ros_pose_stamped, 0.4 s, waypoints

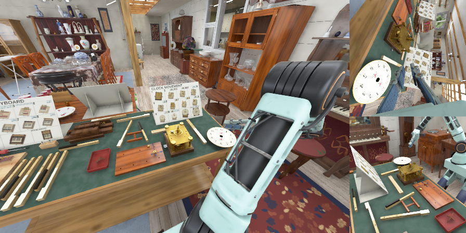R 341 -341 209, 77 50 -40, 20 40 90, 20. Base. Camera 2 103 602, 76 -30 -58, -37 -93 0
pose: {position: {x: 0.3407, y: -0.3414, z: 0.2087}, orientation: {x: 0.313, y: 0.775, z: 0.451, w: 0.314}}
gripper: {position: 0.0205}
base: {forward: 0.0000, left: 0.0000, turn_left: 0.000}

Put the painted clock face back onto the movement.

pose: {position: {x: 0.2950, y: -0.4120, z: 0.1665}, orientation: {x: 0.396, y: 0.608, z: 0.565, w: 0.392}}
base: {forward: -0.0002, left: 0.0000, turn_left: 0.000}
